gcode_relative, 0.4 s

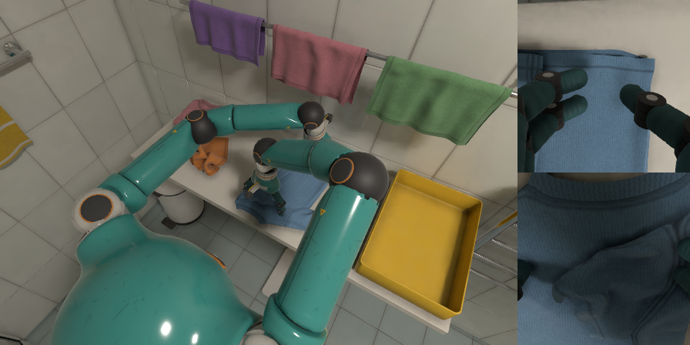R 435 34 879, -1 4 -100, 8 100 4, 111, tips 0 -66 145, 12 62 147, -12 63 146. L 662 -37 931, 35 -10 -93, -7 -99 8, 24, tips 0 21 145, 12 -20 147, -12 -20 147. Base. Camera 35 -254 1667, 48 37 -79, 58 -81 -2

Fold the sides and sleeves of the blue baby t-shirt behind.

T1 G91 G1 X0.7 Y3.0 Z5.7 A-0.3 B0.0 C0.0 S123.7
T1 M100 (thumb) 0.0 -5.1 -0.6
T1 M100 (index) 0.0 3.3 0.1
T1 M100 (middle) 0.0 4.4 0.2
T2 G91 G1 X-0.9 Y-11.1 Z-2.2 A1.7 B0.4 C0.0 S24.2
